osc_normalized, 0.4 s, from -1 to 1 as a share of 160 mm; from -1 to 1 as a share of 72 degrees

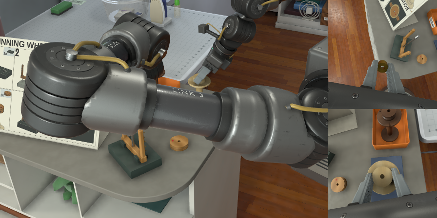R 627 -133 138, 50 23 -84, 42 -91 0, 39. L 495 308 280, 52 -8 -85, -15 -99 0, 20. Camera -179 813 898, 59 -57 -58, -72 -70 -4

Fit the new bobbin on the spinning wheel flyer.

[-0.012, 0.181, 0.294, 0.001, -0.001, 0.052, 1.00, 0.000, 0.000, 0.000, 0.000, 0.000, 0.000, 1.00]
